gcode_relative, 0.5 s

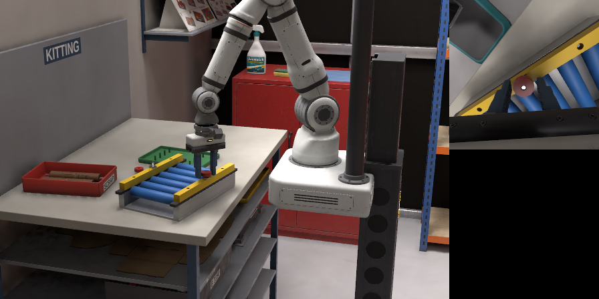R 362 182 99, 1 1 -100, 69 73 1, 40. Base. Camera -233 2004 780, 27 -91 -30, -96 -28 0

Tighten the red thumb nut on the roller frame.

G91 G1 X-0.2 Y0.0 Z-0.1 A-0.6 B0.0 C38.1 S19.8
